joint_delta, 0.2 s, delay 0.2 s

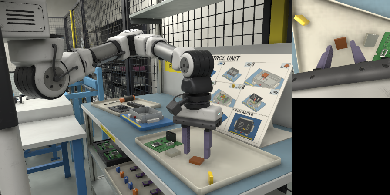R joints -14 105 94 125 80 78 -121, 505 -295 885, 0 0 -100, -21 98 0, 45. Torso joints 608. Base. Camera 48 -628 1145, 65 74 -20, 75 -66 -5

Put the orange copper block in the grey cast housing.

R500497506503506496502500 B500500500
